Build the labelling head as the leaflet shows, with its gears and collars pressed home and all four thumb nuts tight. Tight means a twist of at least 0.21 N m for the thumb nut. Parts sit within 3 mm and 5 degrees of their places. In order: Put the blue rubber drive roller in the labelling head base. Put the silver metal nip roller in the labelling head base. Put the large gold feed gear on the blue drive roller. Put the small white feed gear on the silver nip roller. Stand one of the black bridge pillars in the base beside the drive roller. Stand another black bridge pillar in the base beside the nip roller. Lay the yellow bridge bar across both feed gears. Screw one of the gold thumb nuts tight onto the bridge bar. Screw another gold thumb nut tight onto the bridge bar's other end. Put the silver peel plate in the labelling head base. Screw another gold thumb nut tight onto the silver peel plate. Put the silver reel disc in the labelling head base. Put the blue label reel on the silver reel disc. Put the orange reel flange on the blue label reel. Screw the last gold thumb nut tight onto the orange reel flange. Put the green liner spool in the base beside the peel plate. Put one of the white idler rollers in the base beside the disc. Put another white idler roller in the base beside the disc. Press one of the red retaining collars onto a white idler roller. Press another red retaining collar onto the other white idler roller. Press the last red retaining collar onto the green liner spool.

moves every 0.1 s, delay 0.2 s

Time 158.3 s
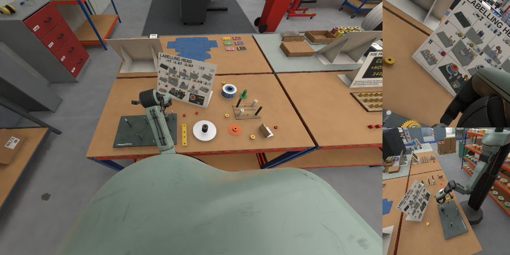C559 R459657377500600500519500598008t520536649i521575650m508553576r487552567e481655285 E474559

R500504500
hold
hold
hold
R500504500
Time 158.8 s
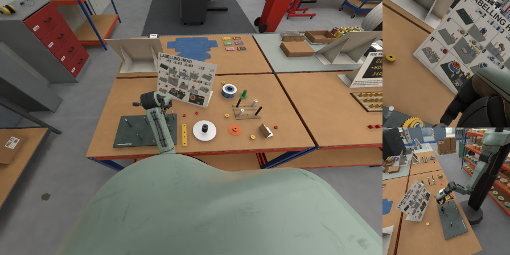C559 R459660377500600500519500598008t520536649i521575650m508553576r487552567e481656283 E474559

R500508500
R500508500
R500507500
R500507500
R500506500
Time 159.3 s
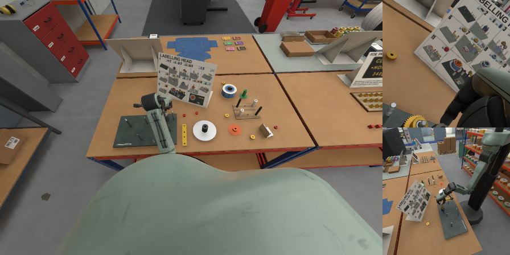C559 R459663377500600500519500598008t520536649i521575650m508553576r487552567e482656282 E474559

R500504500t502513497i501488497m500501499
hold
R499503500
hold
hold
R500503500t502509497i501491497
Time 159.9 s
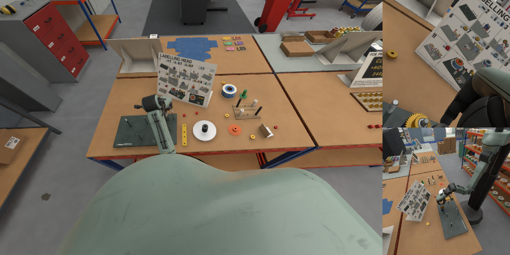C559 R459664378500600501519499598009t519537649i521575650m508554576r487552567e482657281 E474559

R500502500t501503499i501497499
Rt500499500i500501500
R500500500
R500496500t500499500i500501500
R500492500i500501500
R500490500t500497500i499503500
R500491500t500495500i499506500m500498503r500498504
R500494500t500496500i499505500m500499505r500497507
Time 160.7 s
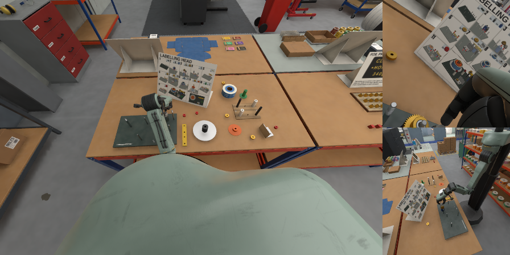C559 R459662377500600500519500598012t519534648i521577650m508554576r487552567e482656282 E474559

Rm500499509r500497508
Rm500500508r500499507
Rr500499505
Rr500500504
R500497500m500500503
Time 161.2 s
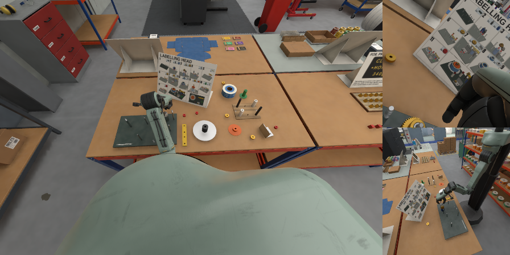C559 R459660377500600500519500598018t519530648i520583650m508552585r487549577e482656283 E474559

R500492500e499493502
R500486500m500500503e499486501
R500481499e499481501
R500477499e499479502
R500476500e498478503
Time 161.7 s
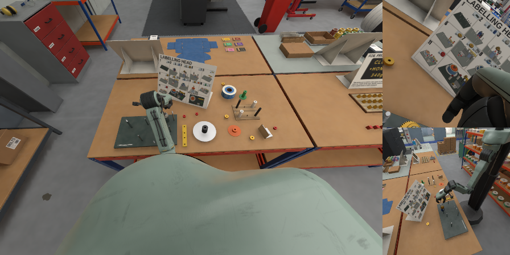C559 R459659377500600500519500598018t519530648i520583650m508552589r487549580e481656284 E474559

R500479500e499479502
R500481500e499480501
R500482500e500481500
R500481500e500481500
R500482500e500481500
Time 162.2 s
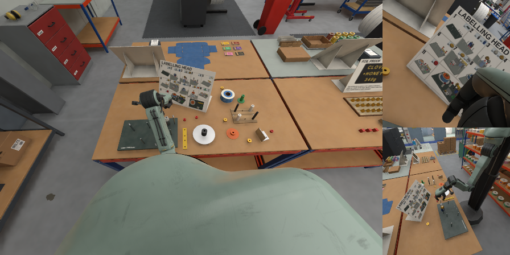C559 R459658377500600500519500598018t519530648i520583650m508552589r487549580e481656284 E474559

R500481500e499480500
R500480500e499480500
R500481500e500480500
R500481500e500480500
R500480499e499480500
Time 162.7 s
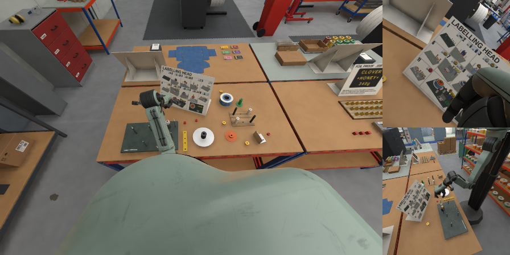C559 R459658377500600500519500598018t519530648i520583650m508552589r487549580e481656284 E474559

R500481500e500480500
R500480500e500480500
R500480500e500480500
R500481500e500480500
R500484500e500481499
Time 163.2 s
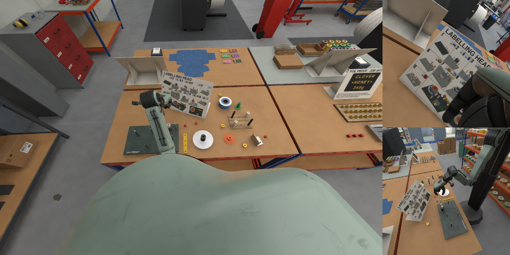C559 R459658377500600500519500598018t519530648i520583650m508552589r487549580e481656284 E474559

R500488500e501483497
R500494500e501490498
hold
hold
hold
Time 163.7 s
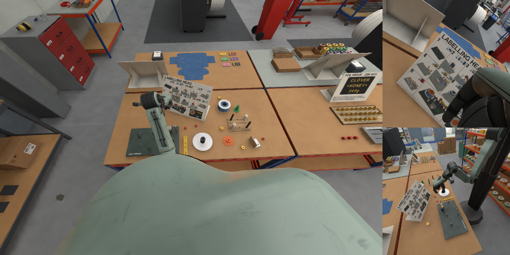C559 R459660377500600500519500598018t519530648i520583650m508552589r487549580e481655283 E474559

hold
R501498499i500498499
R504494500t501503500i501496500
R510490501500501500500i501496500
R524491502499502500500t501506499i501493499m500500498r500500498
